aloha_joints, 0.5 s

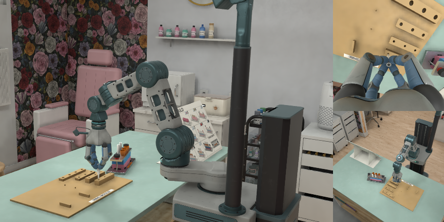R joints -24 23 16 111 0 53 111, 571 71 945, 0 0 -100, -35 -94 0, 8, tips 0 -13 156, 14 0 156, 0 13 157, -13 0 157. Torso joints 593. Base. Camera -502 1385 1522, 49 -85 -20, -86 -50 3
[-0.412, 0.402, 0.278, 1.929, -0.002, 0.933, 1.938, 0.05, 0.000, -0.013, 0.156, 0.014, 0.000, 0.156, 0.000, 0.013, 0.157, -0.013, 0.000, 0.157, 0.593, 0.000, 0.000, 0.000]

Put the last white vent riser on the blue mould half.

[-0.323, 0.387, 0.197, 1.695, 0.000, 1.256, 1.872, 0.00, 0.000, -0.005, 0.152, 0.001, 0.000, 0.148, 0.000, -0.001, 0.149, 0.002, 0.000, 0.149, 0.593, 0.000, 0.000, 0.000]
